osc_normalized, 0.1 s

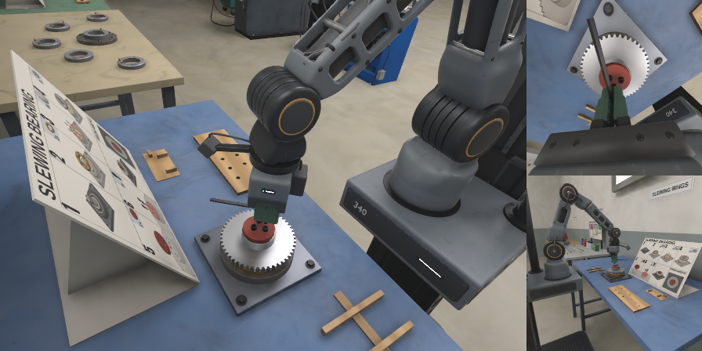R 427 -58 120, 1 0 -100, -68 -74 0, 5. Base. Camera 652 214 482, -47 -61 -63, -83 55 8

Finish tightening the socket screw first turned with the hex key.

[0.003, 0.001, 0.003, 0.001, 0.001, 0.110, 0.99, 0.000, 0.000, 0.000]
